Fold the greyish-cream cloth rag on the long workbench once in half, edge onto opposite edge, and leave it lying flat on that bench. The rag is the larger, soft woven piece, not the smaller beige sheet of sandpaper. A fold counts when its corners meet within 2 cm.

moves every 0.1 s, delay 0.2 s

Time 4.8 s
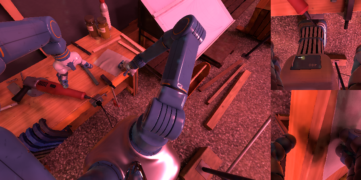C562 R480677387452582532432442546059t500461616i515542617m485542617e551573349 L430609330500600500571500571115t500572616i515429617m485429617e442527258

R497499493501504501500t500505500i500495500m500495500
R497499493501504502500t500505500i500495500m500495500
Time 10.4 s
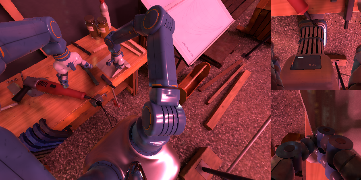C562 R469663386510599490429515569000t500493616i516508619m484508620e517568353 L431609330500600500571500570115t500572616i515429617m485429617e442527258

R484503514
R484505515
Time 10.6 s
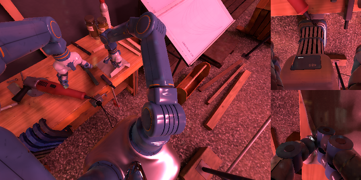C562 R465663389515598485429521567000t500493616i516508619m484508620e511574355 L431609330500600500571500570115t500572616i515429617m485429617e442527258

R483505516501500500500e483525502
R481505517501501500500e485533502
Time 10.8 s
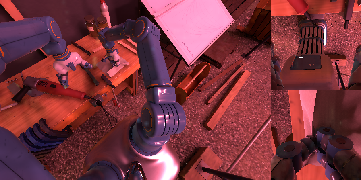C562 R462664393515598485429521567000t500493616i516508619m484508620e507578355 L430609330500600500571500570115t500572616i515429617m485429617e442527258

R481506518501504500500e484538500
R480505520503507502500e480534498
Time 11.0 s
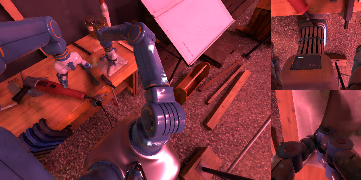C562 R456665397515598485430521568000t500493616i516508619m484508620e503585356 L431609330500600500571500570115t500572616i515429617m485429617e442527258

R478504521505508505500e478526495 Le500500500
R477503521508508507500e484516494
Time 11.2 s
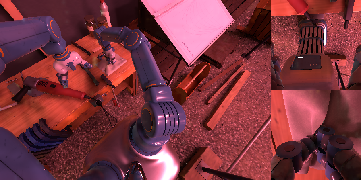C562 R453666401513598486433519571000t500493616i516508619m484508620e499593355 L430609330500600500571500570115t500572616i515429617m485429617e442527258

R477503521511508509500
R479502520513506510500
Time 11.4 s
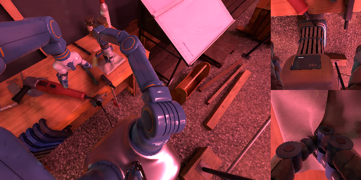C562 R448667405507599490437512576000t500493616i516508620m484508620e494597354 L431609330500600500571500570115t500572616i515429617m485429617e442527258

R482501517514504509500
R486500513511503508500
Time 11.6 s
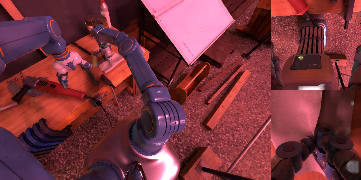C562 R444668410500600499440501580000t500493616i516508620m484508620e494597354 L431608330500600500571500570115t500572616i515429617m485429617e442527258

R491499508508501506500
R495499504
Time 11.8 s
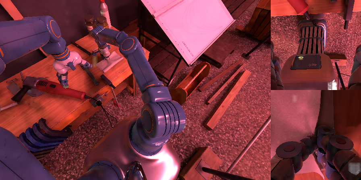C562 R440668413494599509443489581000t500493616i516508620m484508620e496596354 L430608330500600500571500570115t500572616i515429617m485429617e442527258

hold
hold
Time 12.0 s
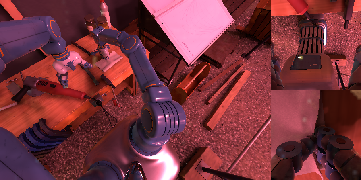C562 R439668414492599511442486581000t500493616i516508620m484508620e497595355 L430608330500600500571500570115t500572616i515429617m485429617e442527258

hold
hold
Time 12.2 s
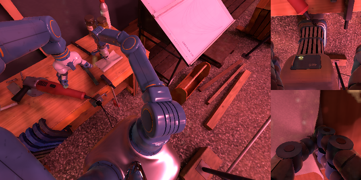C562 R439668414492599511442486581000t500493616i516508620m484508620e497596355 L431608330500600500571500570115t500572616i515429617m485429617e442527258

hold
hold
